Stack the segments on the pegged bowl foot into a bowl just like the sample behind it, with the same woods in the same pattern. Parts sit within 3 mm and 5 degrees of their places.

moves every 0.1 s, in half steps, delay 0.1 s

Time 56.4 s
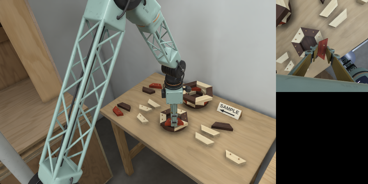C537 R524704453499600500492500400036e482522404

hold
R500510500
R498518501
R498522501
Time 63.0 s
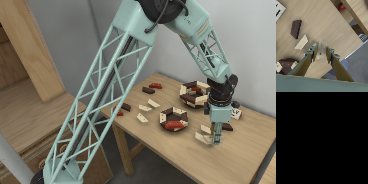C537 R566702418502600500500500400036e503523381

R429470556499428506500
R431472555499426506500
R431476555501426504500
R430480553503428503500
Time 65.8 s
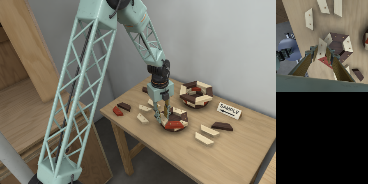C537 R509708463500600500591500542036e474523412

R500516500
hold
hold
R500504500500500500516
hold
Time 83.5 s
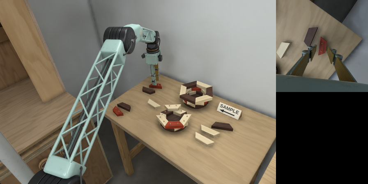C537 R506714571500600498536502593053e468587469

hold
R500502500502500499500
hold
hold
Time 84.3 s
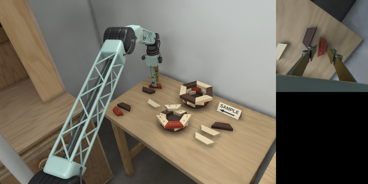C537 R506720572500600500536500593053e468589470

R500518500
R502512499
hold
R500500500
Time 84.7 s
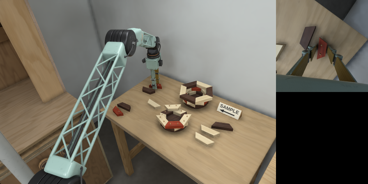C537 R506724571500600500536500593053e469590471

hold
R500500500500500500475
hold
R500500500
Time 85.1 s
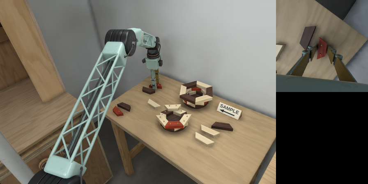C537 R506724571500600500536500593053e469590471

hold
hold
hold
hold
hold
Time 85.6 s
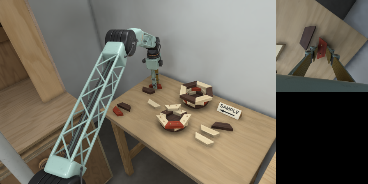C537 R506723571500600500536500593036e468590471

R500474500
R501448494500502500500
R502430459500518500500
R505436421500536500500
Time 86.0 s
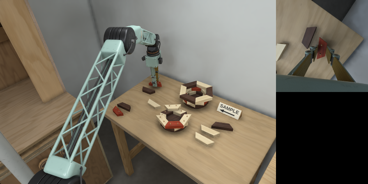C537 R506715569501600500541500591036e468582467

R506442397498552501500
R505448392497562503500
R503460391495566504500
R505462390494566502500
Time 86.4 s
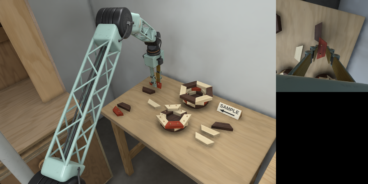C537 R507705547501600503575498566036e468558452

R506462391494566502500
R505468392494568502500
R506470391494568502500
R506474391494566502500
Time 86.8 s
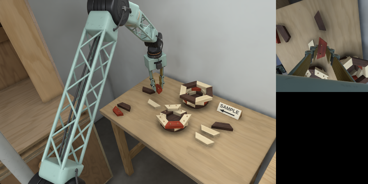C537 R508698524501600503597498523036e467541437

R506484394495566504500
R506494391495566504500
R506506391494566502500
R506512394494566502500
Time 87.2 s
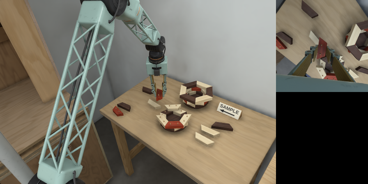C537 R509696501500600502597500475036e468530425

R506516407496558501500
R505516421496548501500
R503516441496530501500
R502514462
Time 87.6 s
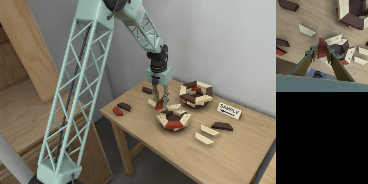C537 R510699484500600502582501443036e470525417

R502508480497502500500
hold
hold
hold
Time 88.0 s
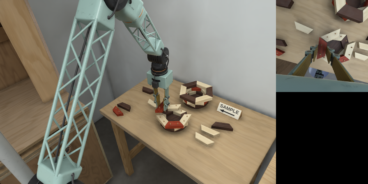C537 R510700481500600501582500442036e470525417

R500518500
R502534499
R504536499
R505524496
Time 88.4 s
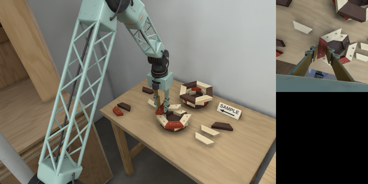C537 R511706481500600500582500443036e472528420

R503516497
R500518500
R500516500
R500514500
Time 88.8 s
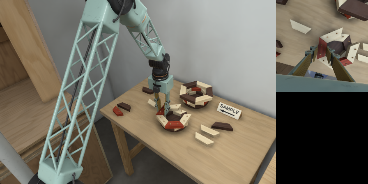C537 R511709481500600500582500443036e474530421

R500508500
hold
hold
R500504500500500500514
hold
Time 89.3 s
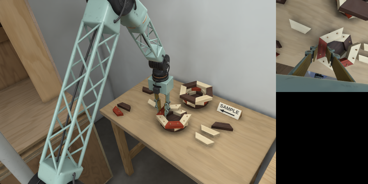C537 R511710481500600500582500443036e474530422

hold
hold
R500482500
R500452500
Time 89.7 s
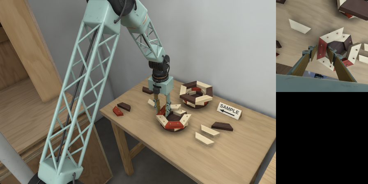C537 R511710481500600500582500443051e474530422

R478436508500492500500
R440444521500478500500
R406464534497464500500
R392474535497452500500
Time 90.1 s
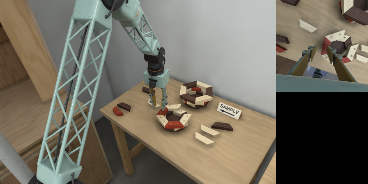C537 R500698485501600500589500455051e464523418

R389488535498448501500
R390502536500446503500
R388514538500446503500
R390522536500448503500
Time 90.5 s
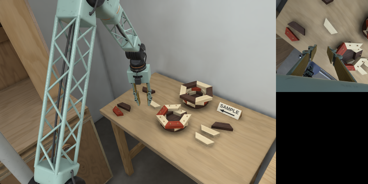C537 R478698493502600500600498492051e450522423

R389528535500448503500
R392532535501448504500
R394538535501448504500
R394542535501448504500
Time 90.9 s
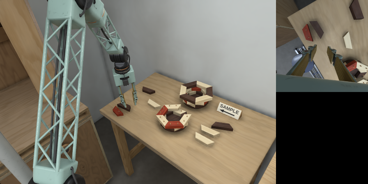C537 R455704500502600499596499529051e438525431

R402540532501454504500
R416538528501460504500
R435534522503472503500
R456530516503486503500
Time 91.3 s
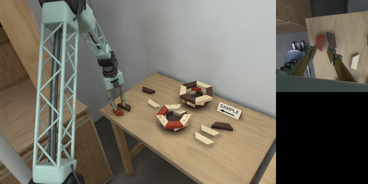C537 R437712506502600499583499555051e428531439

R475520508
hold
hold
hold
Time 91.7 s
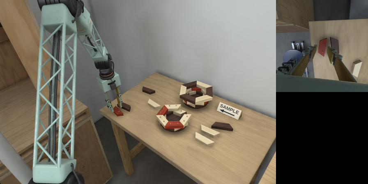C537 R434714507501600500582499557051e427532441

hold
hold
R502520499
R502540499
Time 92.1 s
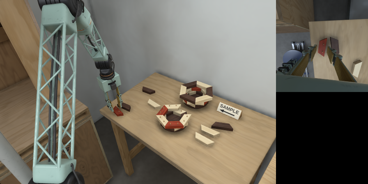C537 R434715507500600500582500557051e427533441

R500544500
R499532498
R499518498
R500512500
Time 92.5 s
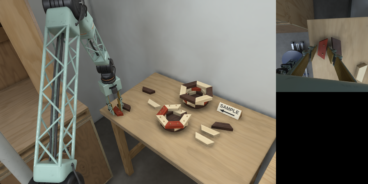C537 R434723507500600500582500557051e428537446

hold
hold
R500500500500500500477
hold
hold
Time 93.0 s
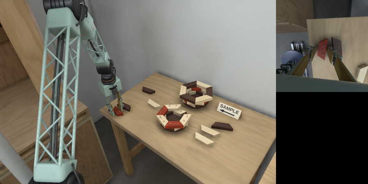C537 R434723507500600500582500557050e428538446

hold
hold
hold
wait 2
R500474500
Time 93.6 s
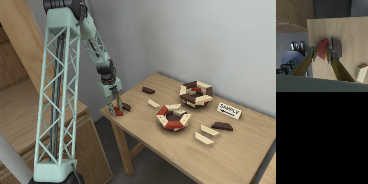C537 R434723507500600500582500557036e428538446

R509448498
R542430488
R582434479498502501500
R609442472498504501500
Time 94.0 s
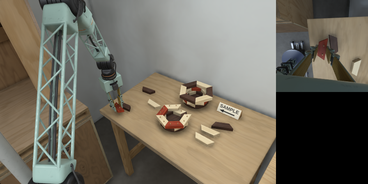C537 R442711505500600501583499556036e432530437

R616446471498506501500
R616452471499506498500
R618454470497506497500
R618458470497506497500
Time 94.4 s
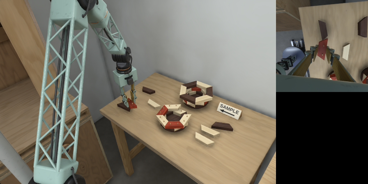C537 R466701499498600501585501553036e446524427

R621460470497506497500
R621472470
R624480471499506496500
R625492469499506496500
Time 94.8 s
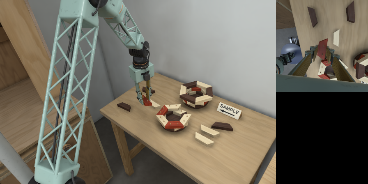C537 R492694492498600501587501550036e459522420

R627496468499506496500
R627500468499506496500
R628502470499506496500
R626506471499506496500
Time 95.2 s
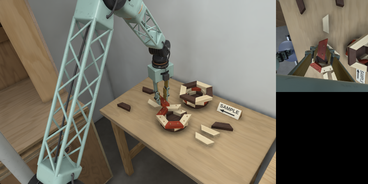C537 R518693485498600501589501546036e473525415

R624510471499506496500
R610514474
R590520477499504496500
R554528487
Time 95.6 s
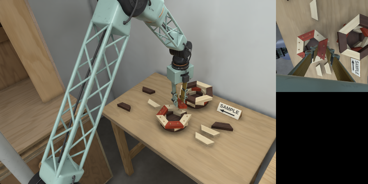C537 R541696479497600500590502543036e487531413

R522532495
R503524500
hold
hold
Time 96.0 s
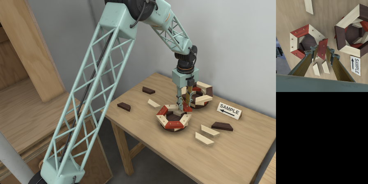C537 R543700479500600500590500543036e489533415

hold
R500518500
R500532500
R497536500
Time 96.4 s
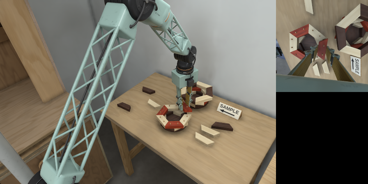C537 R543704479500600500590500543036e490535416

R495524497
R496518498
R497518500
R500518500
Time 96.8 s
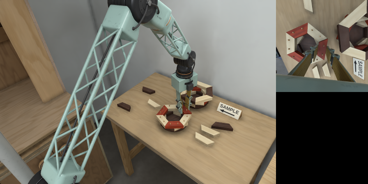C537 R543708479500600500590500543036e491537418

R500514500
hold
R499504498
hold
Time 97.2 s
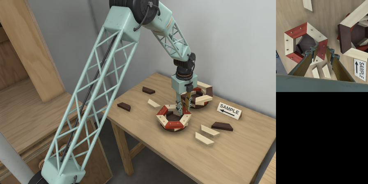C537 R543710479500600500590500543036e492537418

hold
R500504500500500500515
R500504500500500500511
hold
hold
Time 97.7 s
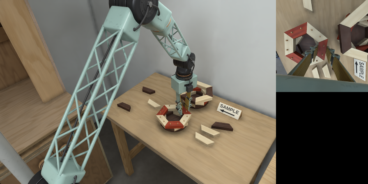C537 R543710479500600500590500543049e492538419

R499482498
R500454500
R517434480500494500500
R548438448500482500500
